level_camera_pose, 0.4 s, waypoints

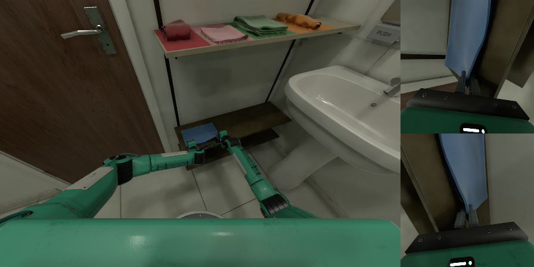R 124 757 614, -31 56 77, -20 -83 52, 7. L -75 757 533, -30 56 78, 20 83 -52, 8. Base. Head 0 50. Camera 1155, 0 77 64, 100 0 0
R531689403469556577480417552007 L481689383470556578520583448008 B500500500 E500500

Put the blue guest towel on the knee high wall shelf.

R531689404470557577479418553019 L481689384470556577521583448018 E500499
